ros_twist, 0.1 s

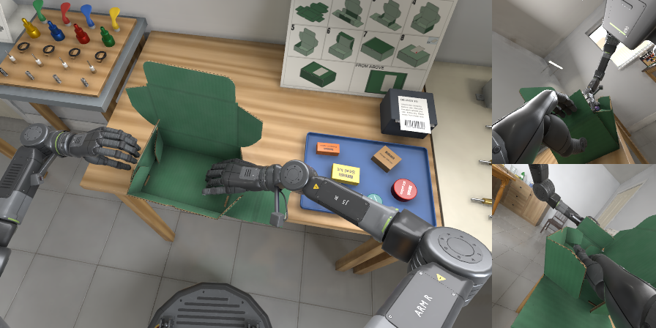R 431 -73 799, 5 41 -91, 20 89 42, 0, tips 56 104 74, 21 88 125, 4 89 125, -12 91 122, -32 97 106. L 463 160 883, -9 -82 -57, 7 56 -82, 55, tips 15 -12 124, 21 -81 125, 4 -82 125, -13 -82 122, -27 -85 109. Base. Camera 134 -151 1528, 46 3 -89, 4 -100 -1

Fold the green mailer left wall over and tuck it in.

right_twist: {linear: {x: 0.000, y: 0.000, z: 0.000}, angular: {x: 0.00, y: 0.00, z: 0.00}}
right_gripper: {position: 0.000}
right_thumb: {thumb_x: 0.000, thumb_y: 0.000, thumb_z: 0.000}
right_index: {index_x: 0.000, index_y: 0.000, index_z: 0.000}
right_middle: {middle_x: 0.010, middle_y: -0.005, middle_z: 0.008}
right_ring: {ring_x: 0.000, ring_y: 0.000, ring_z: 0.000}
right_little: {little_x: 0.000, little_y: 0.000, little_z: 0.000}
left_twist: {linear: {x: -0.011, y: -0.058, z: 0.015}, angular: {x: 0.26, y: -0.02, z: -0.02}}
left_gripper: {position: 0.056}
left_thumb: {thumb_x: 0.000, thumb_y: 0.000, thumb_z: 0.000}
left_index: {index_x: 0.000, index_y: 0.000, index_z: 0.000}
left_middle: {middle_x: 0.000, middle_y: 0.000, middle_z: 0.000}
left_ring: {ring_x: 0.000, ring_y: 0.000, ring_z: 0.000}
left_little: {little_x: 0.000, little_y: 0.000, little_z: 0.000}
cmd_vel: {linear: {x: 0.000, y: 0.000}, angular: {z: 0.00}}
